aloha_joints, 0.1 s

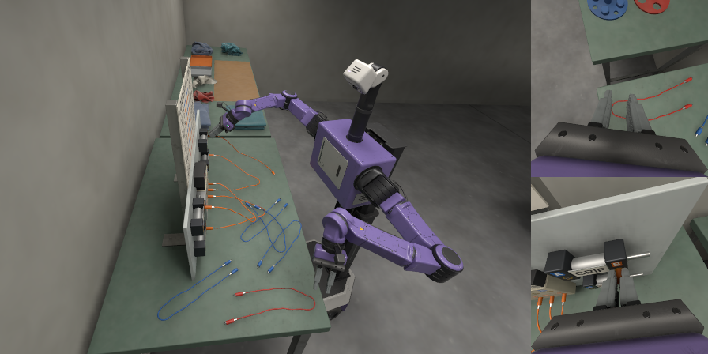R joints 122 87 66 117 41 73 29, 566 -423 220, 73 -15 -67, -20 -98 0, 10. L joints 136 102 54 137 -77 -128 -48, 395 447 164, 30 44 -85, 82 -57 0, 28. Torso joints 742. Base. Camera 771 780 954, -31 -71 -64, -94 33 8
[2.372, 1.783, 0.936, 2.393, -1.336, -2.236, -0.841, 0.30, 2.125, 1.515, 1.159, 2.045, 0.714, 1.269, 0.499, 0.11, 0.742, 0.000, 0.000, 0.000]

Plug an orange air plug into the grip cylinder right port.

[2.372, 1.787, 0.937, 2.395, -1.336, -2.237, -0.842, 0.30, 2.127, 1.517, 1.161, 2.050, 0.712, 1.274, 0.498, 0.30, 0.742, 0.000, 0.000, 0.000]
